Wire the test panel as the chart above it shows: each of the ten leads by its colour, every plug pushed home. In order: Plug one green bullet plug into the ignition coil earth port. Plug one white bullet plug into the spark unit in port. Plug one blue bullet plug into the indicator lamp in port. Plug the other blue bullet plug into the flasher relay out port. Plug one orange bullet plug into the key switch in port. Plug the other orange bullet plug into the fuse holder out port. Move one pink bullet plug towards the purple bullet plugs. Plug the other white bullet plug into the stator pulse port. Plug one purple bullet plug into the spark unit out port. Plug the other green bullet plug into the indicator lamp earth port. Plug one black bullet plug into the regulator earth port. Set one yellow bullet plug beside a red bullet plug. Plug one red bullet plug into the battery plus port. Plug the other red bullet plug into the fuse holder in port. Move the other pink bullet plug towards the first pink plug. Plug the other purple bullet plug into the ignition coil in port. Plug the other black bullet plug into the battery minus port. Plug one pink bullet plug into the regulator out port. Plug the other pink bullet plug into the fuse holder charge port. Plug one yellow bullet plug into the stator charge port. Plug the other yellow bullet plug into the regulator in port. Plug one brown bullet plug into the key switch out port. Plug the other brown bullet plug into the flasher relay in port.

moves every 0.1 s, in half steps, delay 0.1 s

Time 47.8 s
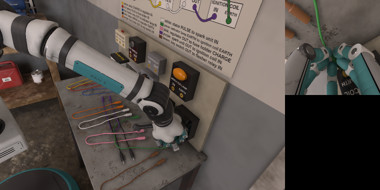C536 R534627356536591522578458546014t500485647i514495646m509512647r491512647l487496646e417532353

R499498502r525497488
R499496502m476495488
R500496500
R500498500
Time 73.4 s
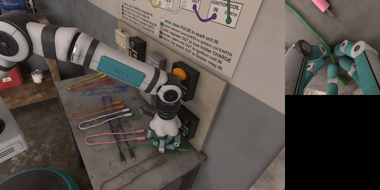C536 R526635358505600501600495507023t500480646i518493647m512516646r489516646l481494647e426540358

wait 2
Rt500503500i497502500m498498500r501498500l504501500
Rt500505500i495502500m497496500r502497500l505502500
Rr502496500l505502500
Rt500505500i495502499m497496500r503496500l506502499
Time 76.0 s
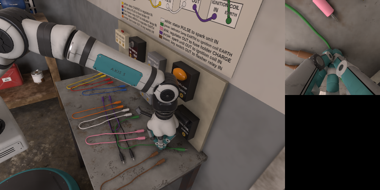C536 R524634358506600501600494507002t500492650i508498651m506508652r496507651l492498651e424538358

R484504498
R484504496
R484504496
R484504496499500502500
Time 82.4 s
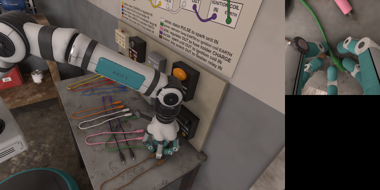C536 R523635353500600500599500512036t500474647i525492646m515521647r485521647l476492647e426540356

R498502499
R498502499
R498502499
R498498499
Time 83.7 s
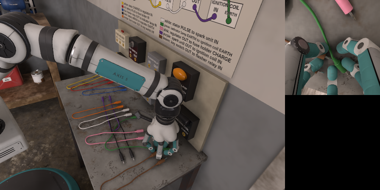C536 R523635353500600500599500512031t500477646i523493647m514519647r486519647l478493647e426540356

Rt500502498i497501498m498497498r502497498l503501498
Ri498501498m498497498l504501498
Rt500501499
Rt500503500i498501500m497497499r503498499l504501499
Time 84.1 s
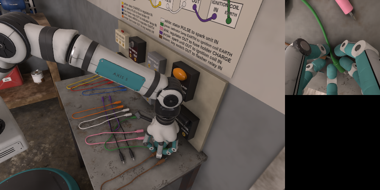C536 R523636353500600500599500512025t500479646i518494645m512515646r488515646l481495646e426540356

Ri498501500
Rt500503499l503500499
Rm497498498
Rt500503499i499500500l503499499
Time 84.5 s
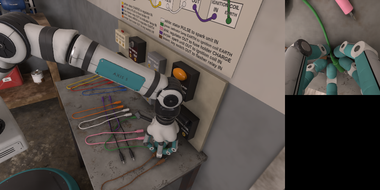C536 R523635353500600500599500512023t500480646i516495645m512514646r488514645l483496646e426540356

hold
hold
hold
R497496501
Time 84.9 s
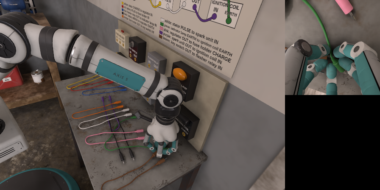C536 R523635353500600500599500512022t500480646i515495645m512514645r488514645l483496645e426540356

R497492501
R497488501
R497486501r503498499
R498486499
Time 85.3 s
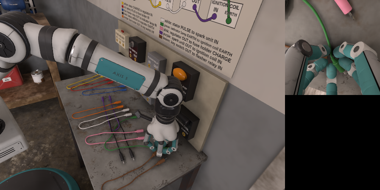C536 R523634353500600500599500512022t500481646i515495645m512514645r488514645l484496645e426540356

R498488499
R498490499m496498499
hold
R498496499
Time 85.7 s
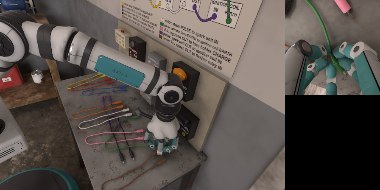C536 R523632353500600500599500512021t500481646i515495645m512514645r488513645l484496645e426539356

hold
Ri499500500
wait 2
Rt500503499
hold
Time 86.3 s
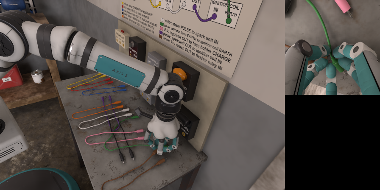C536 R523632353500600500599500512021t500481646i515495645m512513646r488513645l484496645e426539356

hold
Rr504499499l503500499
hold
hold
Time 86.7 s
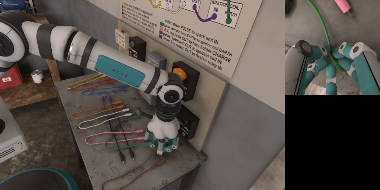C536 R523632353500600500599500512020t500481646i515495645m512513646r488513646l484496645e426539356

hold
hold
Ri499501500
hold
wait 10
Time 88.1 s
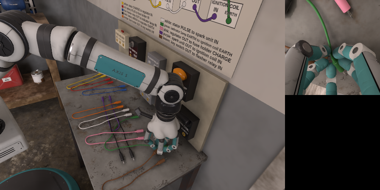C536 R523632353500600500599500512020t500481646i514496645m512513646r488513646l485497645e426539356

hold
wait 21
R498498499
R498500499
R498502499
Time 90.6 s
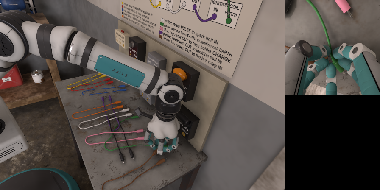C536 R523632353500600500599500512020t500481646i514496645m512513646r488513646l485497645e426539356

R498504499
hold
R498500499
hold
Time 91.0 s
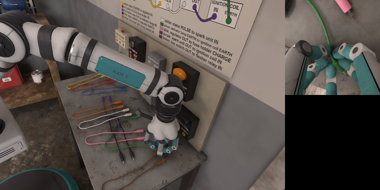C536 R523633353500600500599500512020t500481646i514496645m512513646r488513646l485497645e426540356

hold
R497498501
Ri501500500
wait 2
Rm496498499
hold
Ri499500500
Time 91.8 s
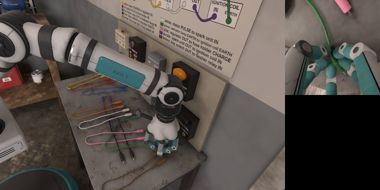C536 R523633353500600500599500512020t500481646i514496645m512513646r488513646l485497645e426540356

hold
hold
Ri501500500l501499500
Rt500501500m497499499r503500500
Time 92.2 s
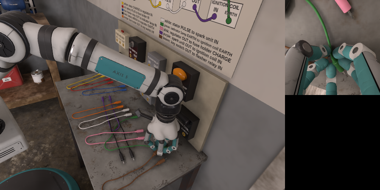C536 R523633353500600500599500512020t500481646i514496645m512513646r488513646l485497645e426540356

Ri502499501l500498501
Rm498500499r503501500
hold
hold
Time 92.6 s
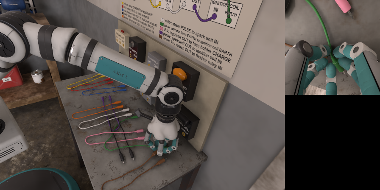C536 R523633353500600500599500512021t500481646i515495646m512514646r488513646l484496646e426540356

hold
Rt500499500i503499501m499502500r501502500l497499500
Rm498502500r501503500
Rl498499501
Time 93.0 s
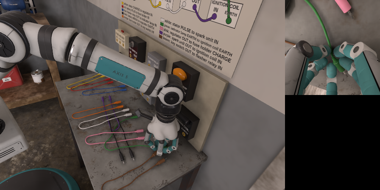C536 R523633353500600500599500512022t500482646i517495646m513515647r488514647l484495646e426540356

R498494499
R498498499
Rm497500500r502500500
hold
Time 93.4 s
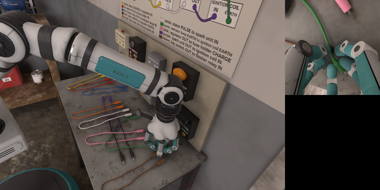C536 R523633353500600500599500512024t500481646i518494646m512516647r487516647l482494647e426540356

Rr503500499
Rm497499499
Rr504499499
Rm497499498
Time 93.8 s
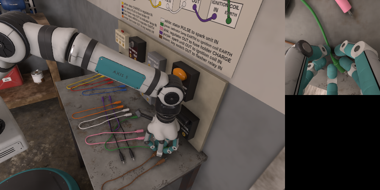C536 R523633353500600500599500512024t500481646i518494646m512516648r488516647l482494647e426540356

Rm497498498
Rr504499499
hold
hold
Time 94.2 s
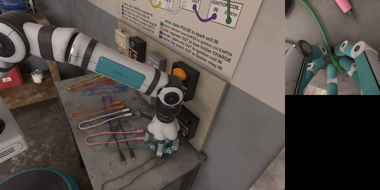C536 R523633353500600500599500512023t500481646i518494646m512516647r488516647l482494647e426540356

R497490501r504499498
R497482501
R500478500501496496500m496499498
R502480501503490491500
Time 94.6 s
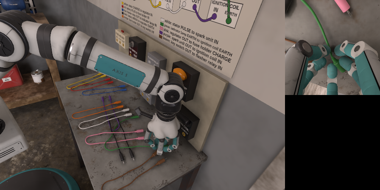C536 R523631353500600500599500512023t500481646i518494646m512515647r488515646l482494647e426539356

R503486499505486487500r504499499
R505490498504482482500m495499499
R509494499504480482500
R509494499506480483500r505499499
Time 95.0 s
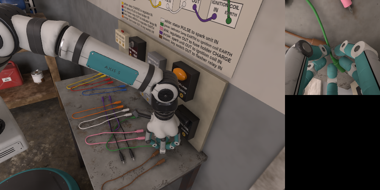C536 R525629353511599504596489524023t500481646i518494646m512515646r488515647l482494647e422536356

R509496499507480481500
R508494496505480481500
R507494498505480481500
R507494498507480481500m495500499r505499498
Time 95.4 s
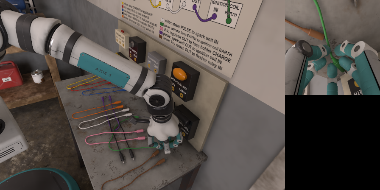C536 R528628353523597511589475537023t500481646i518494646m512515647r488515647l482494647e418533354

R508494496507480481500
R509496499506480483500
R511496504505486487500m494499498
R512496507503492491500r505500498
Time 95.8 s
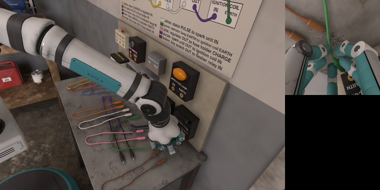C536 R530628353533592519579462549023t500481646i518494646m512515647r489515647l482494647e416531352

R511498506
R508498507501498498500
hold
hold
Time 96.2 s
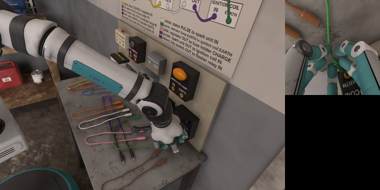C536 R533628355535591521576459550022t500481646i518494646m512515647r489515646l482494647e417532352

Rm493499498
Rr505500499
hold
hold
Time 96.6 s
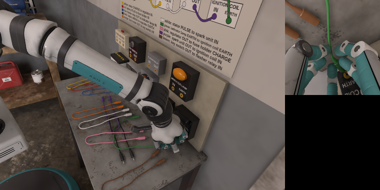C536 R533628355535591521576459550023t500481646i518494646m511516647r488515647l482494647e417532352

hold
hold
Rm494499497r506500498
hold
hold
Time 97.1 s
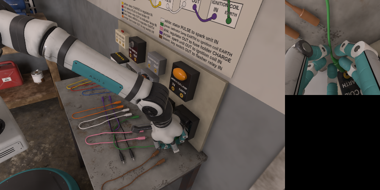C536 R533628355535591521576459550023t500481646i518494646m511516647r488516647l482494647e417532352

hold
hold
hold
Rm493499498r507500499
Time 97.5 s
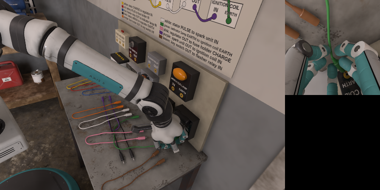C536 R533628355535591521576459550023t500481646i518494646m511516646r488516646l482494647e417532352

hold
hold
Rm493498498r507499498
hold
